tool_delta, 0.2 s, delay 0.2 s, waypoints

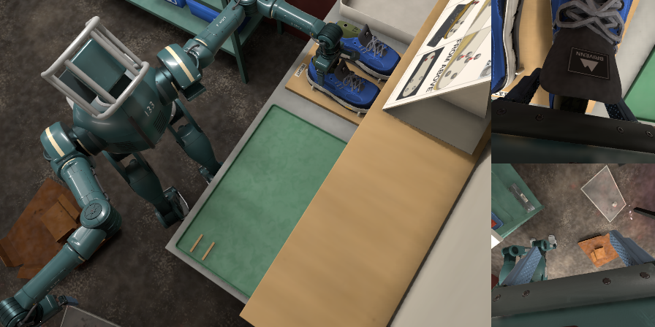R -703 1278 25, 0 100 0, -81 0 -59, 110. L 117 1409 837, 2 100 -1, -56 0 -83, 92. Base. Camera 1515, -12 93 34, 99 12 0

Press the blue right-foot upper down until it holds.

R500501500500500500500 L474494419500500514500 B500500500
